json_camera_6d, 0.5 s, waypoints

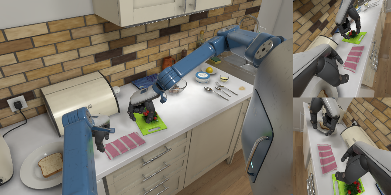R -29 111 1095, -1 82 57, -98 -13 17, 30, tips 21 30 176, 22 102 178, 9 62 105, -14 57 94, -30 55 85. L -191 203 969, 3 80 60, -11 60 -79, 30, tips 21 -30 176, 22 -102 178, 9 -62 105, -14 -57 94, -30 -55 84. Camera 1765, -2 -82 -58
{"right": {"position": [-0.029, 0.111, 1.095], "rotation": [-0.212, 0.558, -0.802, -0.977, -0.130, 0.168], "gripper": 0.030, "thumb": [0.021, 0.030, 0.176], "index": [0.022, 0.102, 0.178], "middle": [0.009, 0.062, 0.105], "ring": [-0.014, 0.057, 0.094], "little": [-0.030, 0.055, 0.085]}, "left": {"position": [-0.191, 0.203, 0.969], "rotation": [0.993, 0.045, -0.105, -0.111, 0.597, -0.795], "gripper": 0.030, "thumb": [0.021, -0.030, 0.176], "index": [0.022, -0.102, 0.178], "middle": [0.009, -0.062, 0.105], "ring": [-0.014, -0.057, 0.094], "little": [-0.030, -0.055, 0.084]}}

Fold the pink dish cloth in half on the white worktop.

{"right": {"position": [-0.086, 0.129, 1.146], "rotation": [-0.106, 0.570, -0.815, -0.987, -0.163, 0.014], "gripper": 0.031, "thumb": [0.021, 0.030, 0.176], "index": [0.021, 0.102, 0.178], "middle": [0.009, 0.062, 0.105], "ring": [-0.014, 0.057, 0.094], "little": [-0.030, 0.055, 0.084]}, "left": {"position": [-0.222, 0.208, 1.040], "rotation": [0.971, 0.122, -0.205, -0.238, 0.442, -0.865], "gripper": 0.030, "thumb": [0.021, -0.030, 0.176], "index": [0.022, -0.102, 0.178], "middle": [0.009, -0.062, 0.105], "ring": [-0.014, -0.057, 0.094], "little": [-0.030, -0.055, 0.084]}}
